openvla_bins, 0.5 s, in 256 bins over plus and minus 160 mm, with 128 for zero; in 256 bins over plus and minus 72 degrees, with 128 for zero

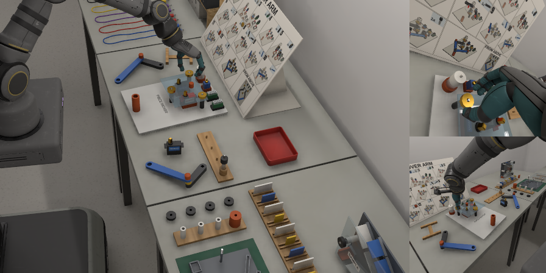R -46 -205 1704, -4 70 72, 95 25 -19, 36, tips 12 15 104, 18 63 105, 4 63 105. Camera 1134, 4 -71 -71

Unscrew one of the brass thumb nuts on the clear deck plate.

127 133 133 128 138 138 114 128 128 128 128 128 128 128 128 128
